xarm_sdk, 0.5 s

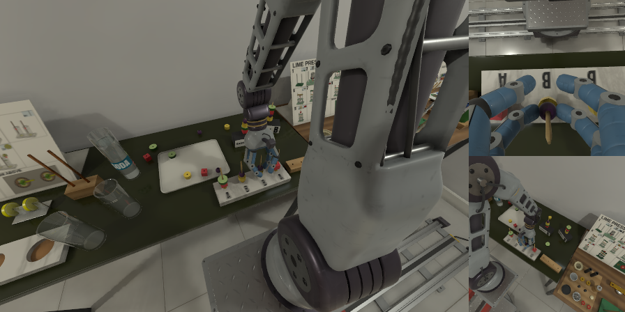R 575 -48 83, -41 -3 -91, 0 100 -4, 21, tips 18 -19 147, 18 18 147, -18 17 146, -18 -16 146. Base. Head -21 48. Camera 305 162 519, 62 -24 -75, -36 -93 0
arm.set_servo_cartesian([575.2, -47.6, 82.6, -177.8, -24.1, 179.1])
arm.set_gripper_position(144)
arm.move_thumb(18.4, -19.1, 146.8)
arm.move_index(18.4, 18.2, 146.6)
arm.move_middle(-18.4, 16.5, 145.9)
arm.move_ring(-18.4, -15.7, 145.5)
base.move(0.0, 0.0, 0.0)
head.move(-21.2, 48.4)

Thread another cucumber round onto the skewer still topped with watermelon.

arm.set_servo_cartesian([575.2, -47.6, 82.6, -177.3, -24.3, 178.9])
arm.set_gripper_position(292)
arm.move_thumb(18.4, -29.1, 146.8)
arm.move_index(18.4, 29.2, 146.6)
arm.move_middle(-18.4, 29.8, 146.4)
arm.move_ring(-18.4, -29.4, 145.8)
